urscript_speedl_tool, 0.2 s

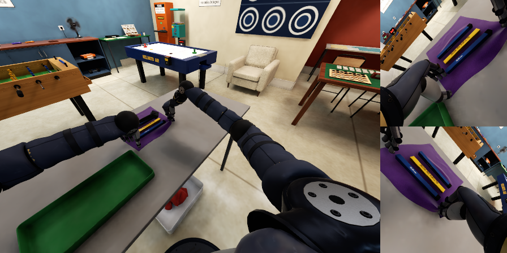R -112 456 585, 3 100 -1, -90 3 44, 0, tips 16 41 126, 22 51 126, 4 48 126, -13 47 121, -28 49 109. L -256 456 404, 0 100 -1, 63 0 -78, 40, tips 15 -19 124, 21 -74 126, 4 -74 125, -13 -75 122, -28 -77 109. Base. Camera 487, 0 66 75, 100 0 0

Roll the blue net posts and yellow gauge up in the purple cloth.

speedl(in_tool([0.000, 0.000, 0.000, 0.00, 0.00, 0.00]), a=5) # right
rq_move(255) # right
set_thumb([0.000, 0.000, 0.000]) # right
set_index([0.000, 0.000, 0.000]) # right
set_middle([0.000, 0.000, 0.000]) # right
set_ring([0.000, 0.000, 0.000]) # right
set_little([0.000, 0.000, 0.000]) # right
speedl(in_tool([0.000, -0.002, 0.016, 0.00, 0.00, 0.00]), a=5) # left
rq_move(149) # left
set_thumb([0.000, 0.000, 0.000]) # left
set_index([0.000, 0.000, 0.000]) # left
set_middle([0.000, 0.000, 0.000]) # left
set_ring([0.000, 0.000, 0.000]) # left
set_little([0.000, 0.000, 0.000]) # left
set_base([0.000, 0.000, 0.00])
